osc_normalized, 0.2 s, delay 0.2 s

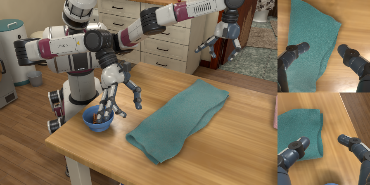R 848 114 156, 59 27 -76, 48 -87 7, 45, tips 0 -32 145, 23 103 129, 0 31 147, -23 103 129. L 639 558 181, 0 0 -100, 69 72 0, 45, tips 0 32 145, 23 -103 129, 0 -31 146, -23 -103 129. Camera 1471 -35 643, -80 23 -56, 27 96 0

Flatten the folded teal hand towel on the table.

done
